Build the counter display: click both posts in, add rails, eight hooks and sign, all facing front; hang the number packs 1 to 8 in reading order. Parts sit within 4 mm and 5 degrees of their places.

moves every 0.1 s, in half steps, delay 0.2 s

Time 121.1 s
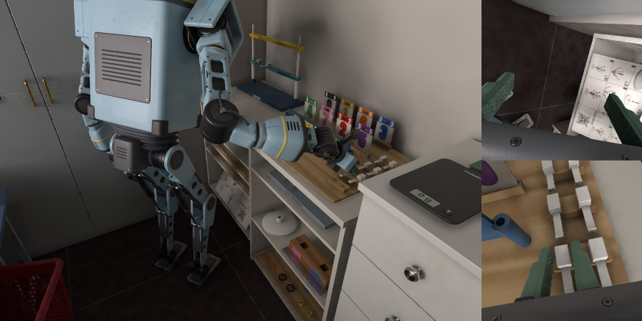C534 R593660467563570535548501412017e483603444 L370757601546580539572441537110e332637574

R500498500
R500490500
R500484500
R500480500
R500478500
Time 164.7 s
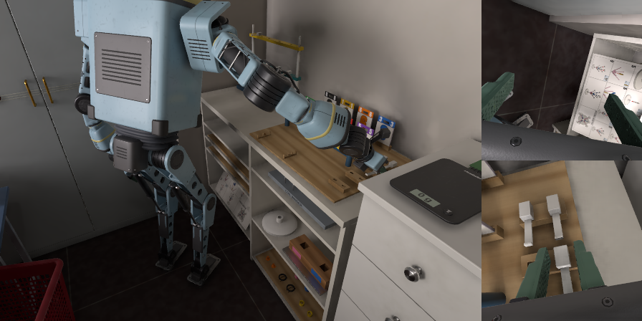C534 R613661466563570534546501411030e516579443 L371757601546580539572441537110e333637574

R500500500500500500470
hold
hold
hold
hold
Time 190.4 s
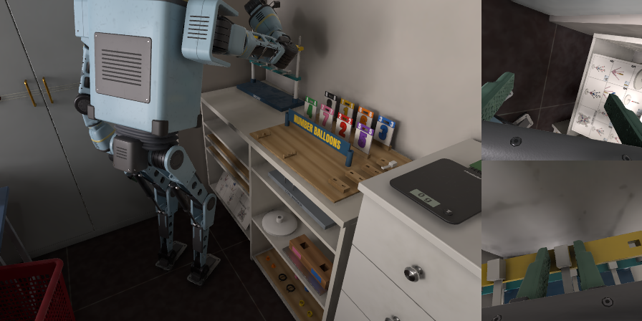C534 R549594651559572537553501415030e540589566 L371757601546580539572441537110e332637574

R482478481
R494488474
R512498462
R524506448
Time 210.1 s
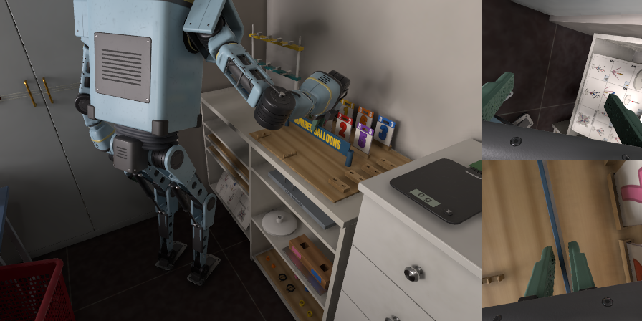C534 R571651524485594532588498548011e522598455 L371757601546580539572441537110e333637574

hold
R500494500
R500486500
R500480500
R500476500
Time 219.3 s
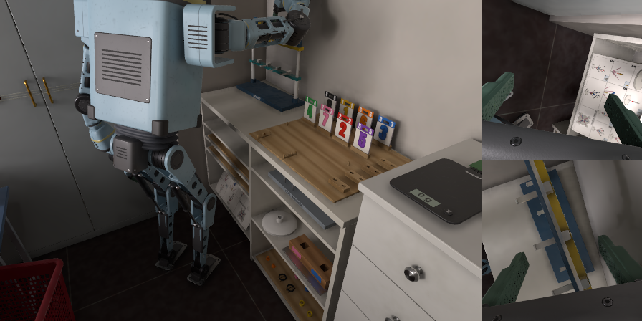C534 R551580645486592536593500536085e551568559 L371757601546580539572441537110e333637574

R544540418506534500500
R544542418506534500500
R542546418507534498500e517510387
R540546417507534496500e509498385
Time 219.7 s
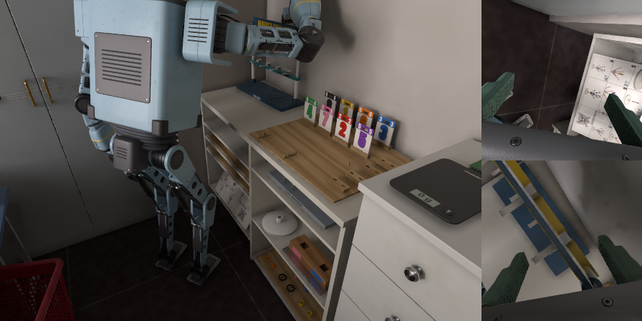C534 R562589625499590544600497507085e560578530 L371757601546580539572441537110e333637574

R538548419507534498500e502490389
R538548419507534498500
R538554417507534498500
R538550417507534498500
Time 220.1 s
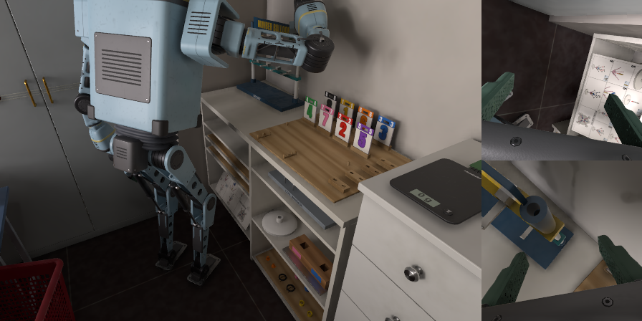C534 R570600607514587548598495480085e561576505 L371757601546580539572441537110e332637574

R538552417507534498500
R538552419507534498500
R538552419507534498500
R539554421509536498500
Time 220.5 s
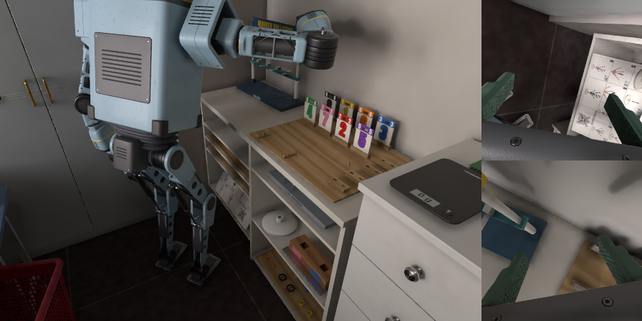C534 R578610591527584547590494458085e558567489 L371757601546580539572441537110e332637574

R541558424509536498500
R542560426507534498500
R543560431507534498500
R544562435507534498500
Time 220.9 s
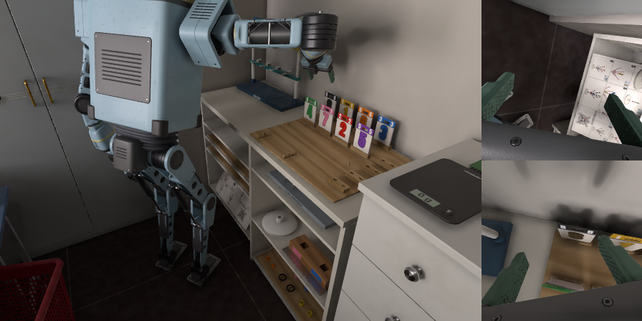C534 R587622574541581543576496435085e553553478 L370757601546580539572441537110e332637574

R544564441507532496500
R543562453507528496500
R539556469505520497500
R533546484502512499500
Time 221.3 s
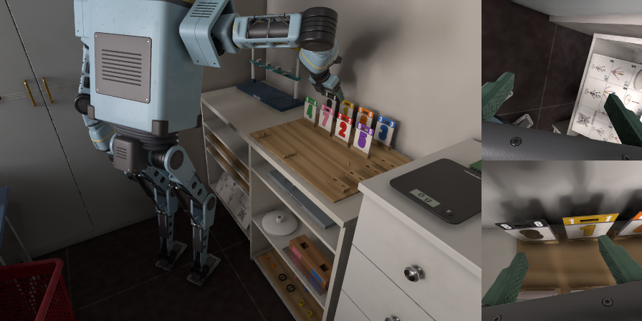C534 R597635559553577535557499418085e553552477 L370757601546580539572441537110e332637574

R525536498500506500500
R519526505
R509512504
hold
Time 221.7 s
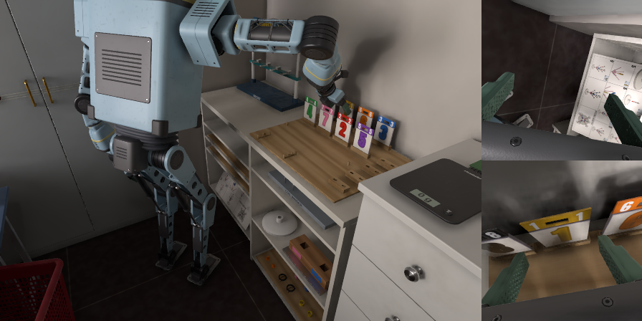C534 R605647555557576531547500412085e555560480 L371757601546580539572441537110e332637574

hold
R510508503500502500500
R519516505
R519518507500502500500
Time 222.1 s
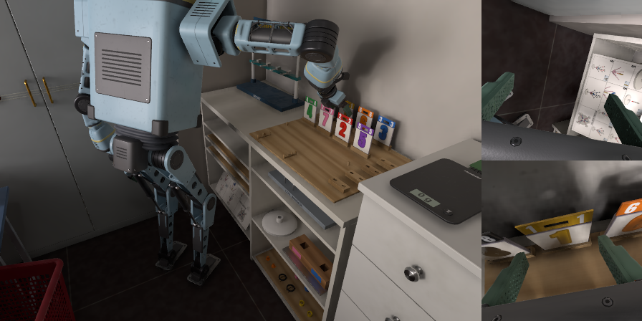C534 R605648556557576531547500412085e555560480 L370757601546580539572441537110e332637574

R513516505
R509514504
R507512506
R505506503
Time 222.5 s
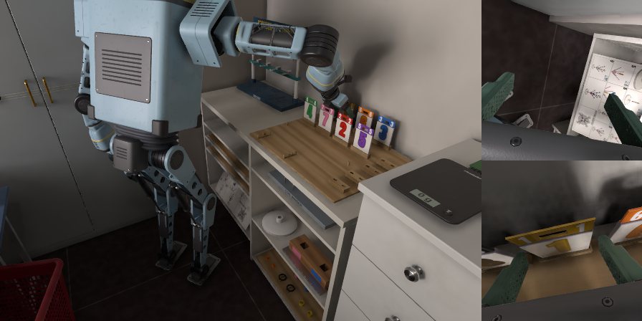C534 R609651557558576530546500411085e556564482 L371757601546580539572441537110e332637574

R502502501
hold
hold
R500500500500500500460
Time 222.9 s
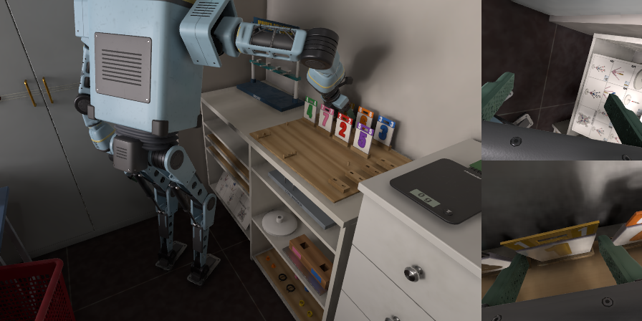C534 R610653558558576530546500411085e556566483 L371757601546580539572441537110e332637574

R500500500500500500460
R500500500500500500460
R500500500500500500490
R500496500500500500490
R500490500500500500490
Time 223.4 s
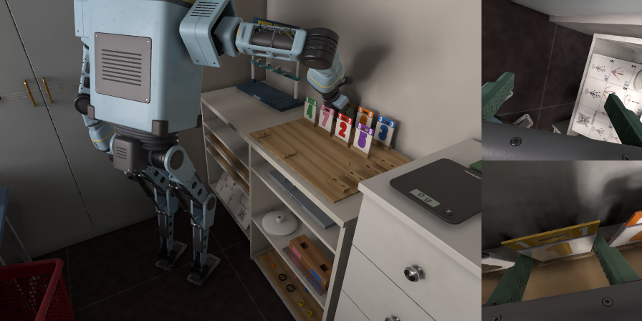C534 R610653558558576530546500411074e556566483 L370757601546580539572441537110e332637574

R500482500
R500478500
R502476501
R502474501
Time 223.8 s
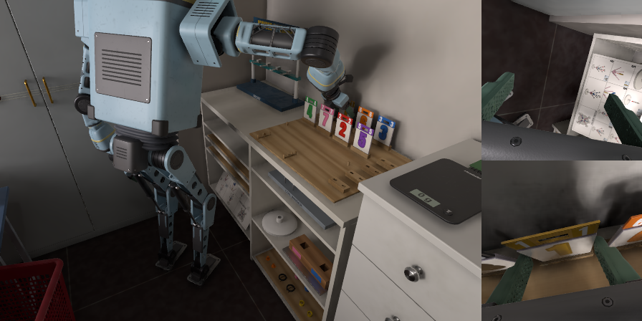C534 R610650558558576530546500411074e556565483 L371757601546580539572441537110e332637574

R500478500
hold
hold
hold
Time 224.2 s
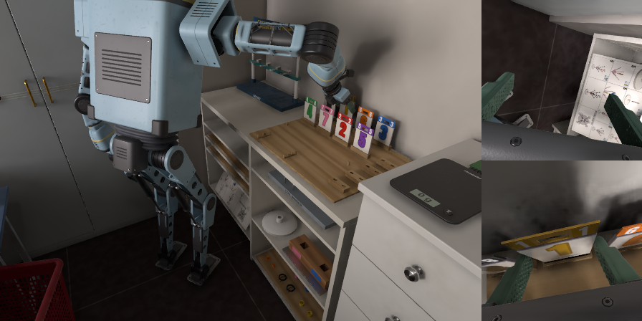C534 R610645557558576530546501411074e555562481 L371757601546580539572441537110e332637574

hold
R489494503498500501500
R474488506497500503500
R460480510498498506500
R450476518498498508500
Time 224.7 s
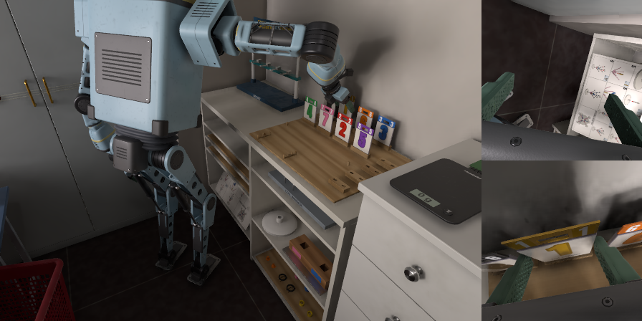C534 R607644558557577529546500411074e555561481 L371757601546580539572441537110e332637574

R440470532496498509500
R433468544496498509500
R429468558496498507500
R428468568496498507500
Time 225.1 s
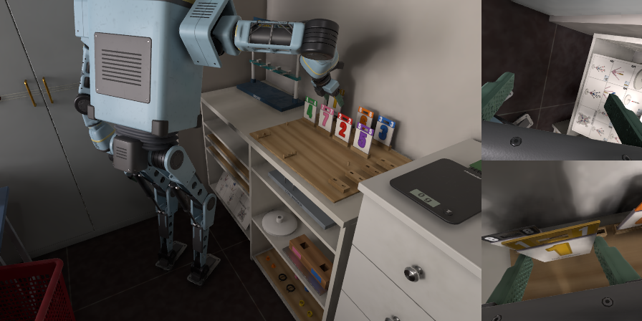C534 R596639563552581529547501412074e555559480 L370757601546580539572441537110e332637574

R430470577497498505500
R434472580497498503500e517560562
R435472582498498501500
R433470582498498501500
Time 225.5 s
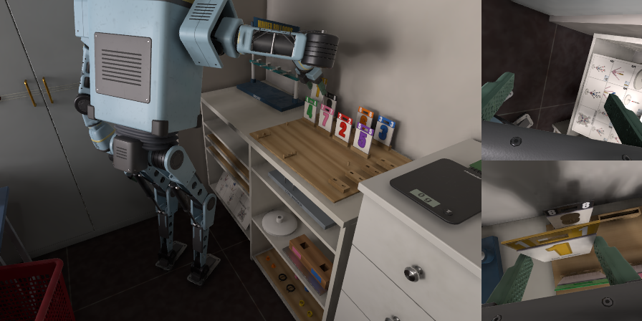C534 R581632578547584527549500413074e557568487 L370757601546580539572441537110e332637574

R434474580497500503500
R434472580497500503500
R432472577497498505500
R432470577497498505500e490526603
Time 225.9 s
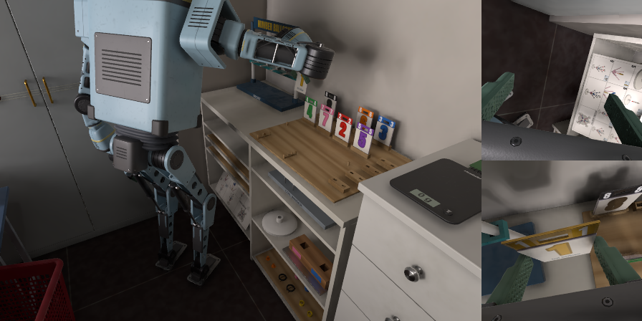C534 R566626596545585525550500413074e560581505 L371757601546580539572441537110e332637574

R430470577497498505500e484518608
R428470576497498505500e478514606
R429472574e473510604
R433468575499500504500e472488600
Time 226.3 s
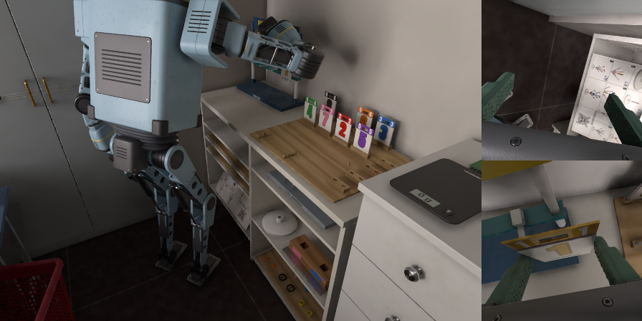C534 R551619613541588524551499414074e558588528 L370757601546580539572441537110e333637574

R434468578498500506500e475462597
R438466581499498504500e474440592
R439468581499498502500e467444588
R439464581e457448584
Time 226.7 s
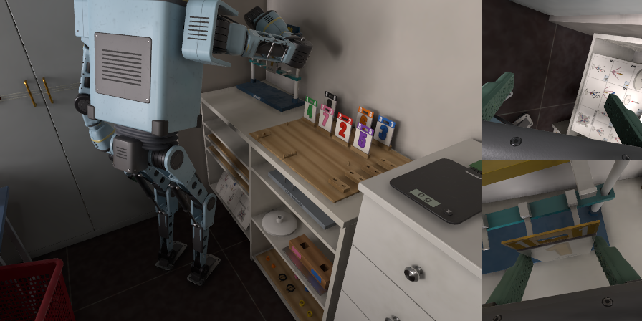C534 R536612630538590522551499414074e552585551 L371757601546580539572441537110e332637574

R439466581499498502500e448452579
R441464582e440458577
R443468582501500502500e433468573
R446468579501500502500
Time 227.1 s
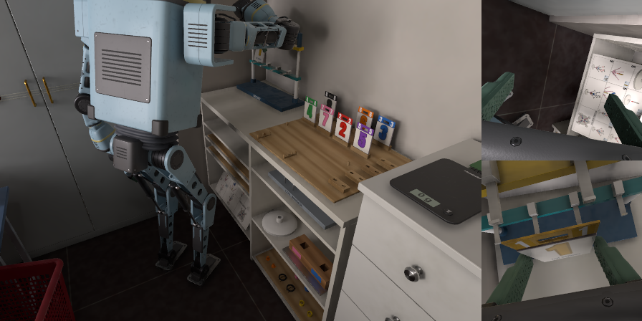C534 R523605648537590522552499415074e542573570 L370757602546580539572441537110e332637574

R453466570
R459474562
R466478549
R474484537
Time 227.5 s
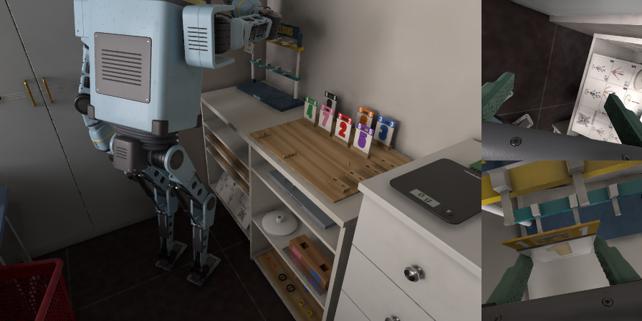C534 R510597667535591522552500415074e523565587 L370757601546580539572441537110e332637574

R482488528
R488492522
R493496511
hold
